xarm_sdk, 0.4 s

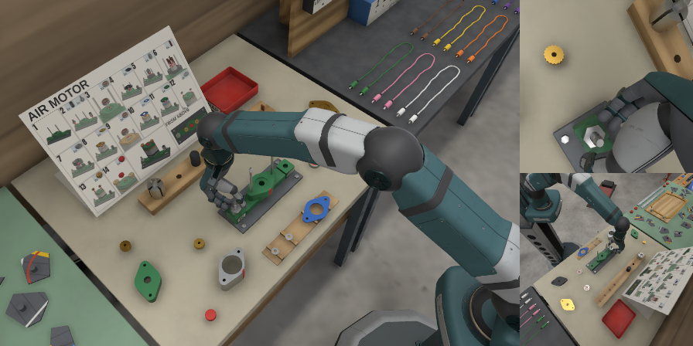R 559 -310 63, -54 26 -80, 72 -35 -60, 42, tips 16 18 124, 21 76 126, 4 75 126. Base. Camera 514 238 964, -2 -58 -82, -100 3 0
arm.set_servo_cartesian([558.9, -310.1, 63.1, -143.1, 0.0, 64.2])
arm.set_gripper_position(375)
arm.move_thumb(15.5, 18.4, 123.9)
arm.move_index(20.8, 76.3, 125.7)
arm.move_middle(3.6, 75.3, 125.6)
base.move(0.0, 0.0, 0.0)

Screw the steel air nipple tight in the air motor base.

arm.set_servo_cartesian([559.0, -305.3, 63.3, -143.2, 0.1, 116.4])
arm.set_gripper_position(377)
arm.move_thumb(15.6, 17.9, 123.9)
arm.move_index(20.8, 75.3, 125.7)
arm.move_middle(3.6, 75.4, 125.5)
base.move(0.1, 0.0, 0.0)
